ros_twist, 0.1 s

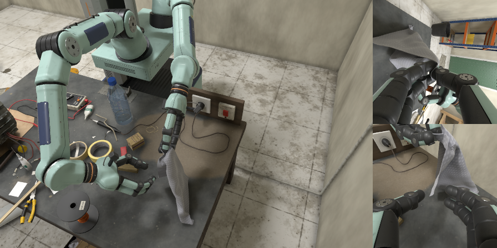R 426 -710 518, 56 58 -59, 72 -69 0, 40, tips 0 -32 176, 15 31 178, -15 31 179. L 478 -637 607, 13 -87 -47, 17 -45 88, 0, tips 0 0 174, 15 -6 178, -15 -7 179. Camera 776 -1067 1305, -30 59 -75, 91 41 -4

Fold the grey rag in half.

right_twist: {linear: {x: 0.046, y: 0.047, z: -0.042}, angular: {x: 0.00, y: 0.00, z: 0.00}}
right_gripper: {position: 0.040}
right_thumb: {thumb_x: 0.000, thumb_y: 0.000, thumb_z: 0.000}
right_index: {index_x: 0.000, index_y: 0.000, index_z: 0.000}
right_middle: {middle_x: 0.000, middle_y: 0.000, middle_z: 0.000}
left_twist: {linear: {x: 0.000, y: 0.000, z: 0.000}, angular: {x: 0.00, y: 0.00, z: 0.00}}
left_gripper: {position: 0.000}
left_thumb: {thumb_x: 0.000, thumb_y: 0.000, thumb_z: 0.000}
left_index: {index_x: 0.000, index_y: 0.000, index_z: 0.000}
left_middle: {middle_x: 0.000, middle_y: 0.000, middle_z: 0.000}
